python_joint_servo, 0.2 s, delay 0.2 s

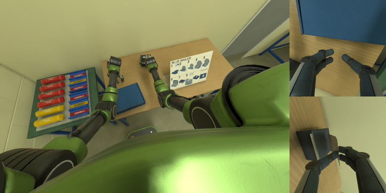R joints 1 25 67 -7 -60 12, 804 -267 159, 93 -19 -31, 30 -6 95, 0, tips 0 -5 142, 12 7 145, -12 7 145. L joints -19 32 68 -27 -109 -72, 625 56 135, 3 -21 -98, -8 97 -21, 20, tips 0 19 145, 12 -18 146, -12 -18 147. Torso joints 710. Base. Camera 93 -19 892, 39 -12 -91, -30 -95 0
right.servo_j([0.014, 0.429, 1.164, -0.114, -1.042, 0.217])
right.gripper.move(0.000)
right.move_thumb(0.000, -0.005, 0.142)
right.move_index(0.012, 0.007, 0.145)
right.move_middle(-0.012, 0.007, 0.145)
left.servo_j([-0.334, 0.550, 1.182, -0.473, -1.897, -1.264])
left.gripper.move(0.020)
left.move_thumb(0.000, 0.019, 0.145)
left.move_index(0.012, -0.018, 0.146)
left.move_middle(-0.012, -0.018, 0.147)
torso.move(0.710)
base.move(0.000, 0.000, 0.000)

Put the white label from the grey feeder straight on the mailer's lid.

right.servo_j([0.013, 0.420, 1.276, -0.109, -1.142, 0.206])
right.move_thumb(0.000, 0.010, 0.134)
right.move_index(0.012, -0.007, 0.138)
right.move_middle(-0.012, -0.007, 0.138)
left.move_index(0.012, -0.018, 0.147)
